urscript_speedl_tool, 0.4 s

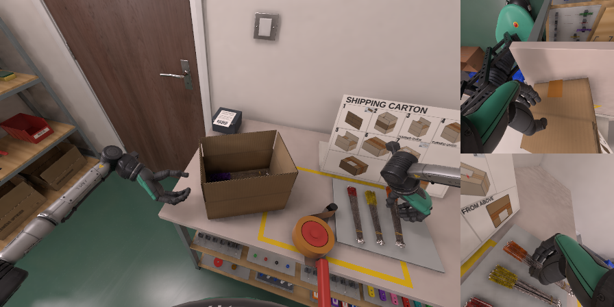R 525 552 297, 4 100 8, 95 -2 -30, 16, tips 16 31 124, 21 63 126, 4 62 125, -12 60 122, -27 59 109. L -143 505 352, 99 3 16, -6 -84 54, 36, tips 15 -21 124, 21 -72 125, 4 -72 125, -12 -73 122, -28 -74 109. Base. Head 0 45. Camera 1433, 0 72 69, 100 0 0

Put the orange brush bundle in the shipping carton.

speedl(in_tool([0.003, -0.001, -0.018, 0.00, 0.00, 0.02]), a=5) # right
rq_move(252) # right
set_thumb([0.000, 0.000, 0.000]) # right
set_index([0.000, 0.000, 0.000]) # right
set_middle([0.000, 0.000, 0.000]) # right
set_ring([0.000, 0.000, 0.000]) # right
set_little([0.000, 0.000, 0.000]) # right
speedl(in_tool([0.000, 0.000, 0.000, 0.00, 0.00, 0.00]), a=5) # left
rq_move(160) # left
set_thumb([0.000, 0.000, 0.000]) # left
set_index([0.000, 0.000, 0.000]) # left
set_middle([0.000, 0.000, 0.000]) # left
set_ring([0.000, 0.000, 0.000]) # left
set_little([0.000, 0.000, 0.000]) # left
set_base([0.000, 0.000, 0.000])
set_head([0.00, 0.00])
